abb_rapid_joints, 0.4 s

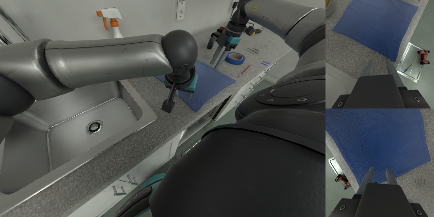R joints 44 89 -38 72 -86 91 101, 323 -557 71, 10 8 -99, 88 -47 5, 36. L joints 90 -14 -89 100 68 -73 62, 254 -273 82, 21 -42 -88, -84 -55 7, 37. Torso joints 247. Camera 70 -44 378, 48 -36 -80, -59 -80 0
T_ROB_R: MoveAbsJ [43.6,88.8,-38.3,72.2,-86.2,90.7,101.0], vmax, fine, tool0;
T_ROB_R: g_MoveTo 35.8;
T_ROB_L: MoveAbsJ [90.5,-14.5,-89.4,100.5,68.1,-73.1,62.4], vmax, fine, tool0;
T_ROB_L: g_MoveTo 37.5;
Set_torso [246.6];

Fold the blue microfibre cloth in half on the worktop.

T_ROB_R: MoveAbsJ [37.0,100.8,-48.0,73.3,-77.5,82.5,80.2], vmax, fine, tool0;
T_ROB_R: g_MoveTo 31.8;
T_ROB_L: MoveAbsJ [88.0,-20.4,-93.2,98.2,60.7,-65.4,55.2], vmax, fine, tool0;
T_ROB_L: g_MoveTo 32.5;
